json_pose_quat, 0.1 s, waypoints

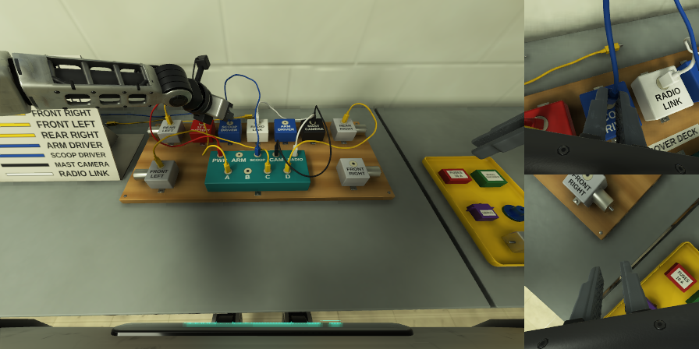R 363 -395 201, 16 26 -95, 84 -54 0, 21. L 599 104 95, 59 -33 -74, -49 -87 0, 11. Base. Head 0 53. Camera 113 0 450, 60 0 -80, 0 -100 0
{"right": {"position": [0.363, -0.395, 0.201], "rotation": [0.074, -0.868, -0.471, -0.135], "gripper": 0.021}, "left": {"position": [0.599, 0.104, 0.095], "rotation": [0.091, 0.902, -0.235, 0.349], "gripper": 0.011}, "base": [0.000, 0.000, 0.000], "head": [0.000, 0.929]}

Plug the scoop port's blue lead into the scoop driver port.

{"right": {"rotation": [0.077, -0.868, -0.472, -0.136]}, "left": {"position": [0.598, 0.104, 0.091], "rotation": [0.089, 0.906, -0.238, 0.339], "gripper": 0.000}, "head": [0.000, 0.914]}
